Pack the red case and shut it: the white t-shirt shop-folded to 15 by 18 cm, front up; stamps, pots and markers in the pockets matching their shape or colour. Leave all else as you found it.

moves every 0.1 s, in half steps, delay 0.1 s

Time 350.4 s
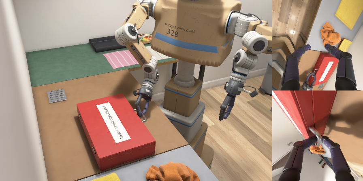C534 R503713514474554420565571528000t500498644i500504647e485625565 L585668455473590465443456431040t500528646i500472647e655607487

R500500503500500503500t500503499i500492496
Rt500497501i500501500
Rt500486501i500512500
Rt500488501
Rt500491501
hold
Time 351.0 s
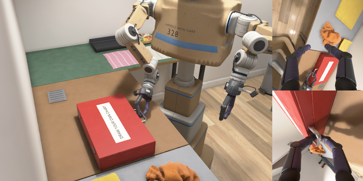C534 R504714514474554420564572527008t500487645i500512647e485626565 L586668455473590465443456431040t500528646i500472647e655607487

Rt500496501i500502500
hold
R497498503t500495501
hold
R501496504t500495502
R504490505t500494502
R508486507
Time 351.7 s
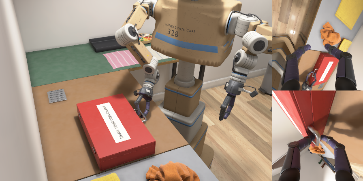C534 R504714514474554420564572528015t500484646i500516647e485626565 L586668455473590465443456431040t500528646i500472647e655607487

R513482510
R518478513t500498500
R520474512t500502499
R516480510t500503499
R509488505
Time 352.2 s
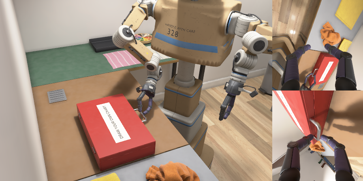C534 R508709516474554420564572528018t500481646i500516647e481630568 L585668455473590465443456431040t500528646i500472647e655607487

Rt500502500
hold
hold
hold
R499484508t500494500i500506500 Lt500506500i500494500
R497468513t500482500i500518500 Lt500518500i500482500
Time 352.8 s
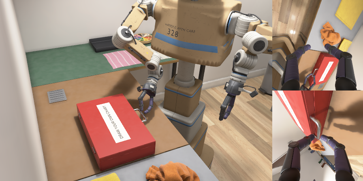C534 R508708516474554420564572528016t500483646i500516647e480631569 L586668455473590465443456431040t500529646i500472647e655607487

R494452518t500472500i500529500 Lt500528500i500471500
R495440522t500466500i500535500 Lt500534500i500464500
R495434522499500498500t500464500i500538500 Lt500526500i500470499
R492430522t500473500i500531499 Lt500514500
R492434519t500486500 Lt500506500
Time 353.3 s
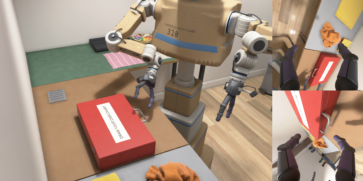C534 R507695520474555421564571528108t500437647i500561648e468643582 L585668455473590465443456431123t500570647i500430647e655607487

R493442516t500493499 Lt500505499
R496454514t500495499 Lt500503499
R496464511t500497499
Rt500500499
Rt500501500
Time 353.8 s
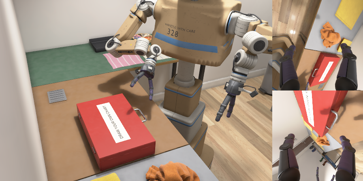C534 R505684523474555420564571528126t500425646i500574646e468659600 L586668455473590465443456431126t500575646i500426646e655608487

R500494503498500501500
hold
R501496504
hold
B499501500
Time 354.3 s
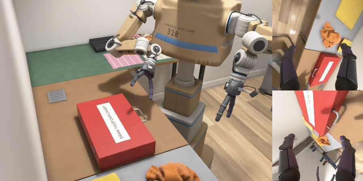C534 R506684523474554420564572528126t500425646i500574646e468660600 L585668455473590465443456431126t500575646i500426646e655608487

B493505500
B482512500
B470519500
B461525500
B457528500
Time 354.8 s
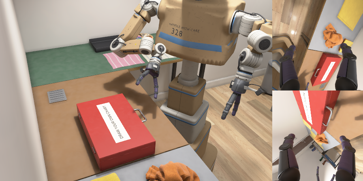C534 R515684527474554420564572528126t500425646i500574646e476660604 L595668459474590465443456431126t500575646i500426646e663607491

B458528500
B462525501
B473518501
B484510500
hold
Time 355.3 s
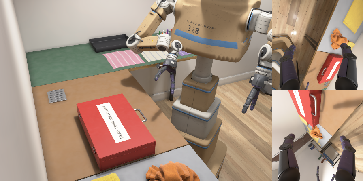C534 R536683536474554420564572528126t500425646i500574646e496660612 L616668468473590465443456431126t500575646i500426646e683608500

hold
hold
hold
hold
hold
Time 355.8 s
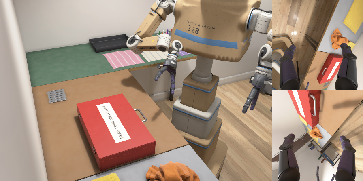C534 R536684536474554420564572528126t500425646i500574646e498660613 L616668468473590465443456431126t500575646i500426646e685608501

hold
hold
hold
hold
hold
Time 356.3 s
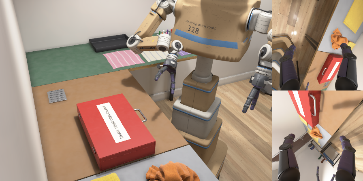C534 R535684536474554420564572528126t500425646i500574646e498660613 L615668468473590465443456431126t500575646i500426646e685608500

hold
hold
hold
hold
hold
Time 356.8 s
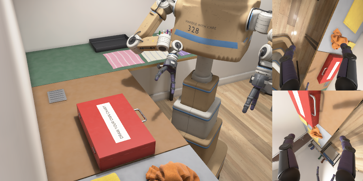C534 R536684536474554420564572528126t500425646i500574646e498660613 L615668468473590465443456431126t500575646i500426646e685608500

done
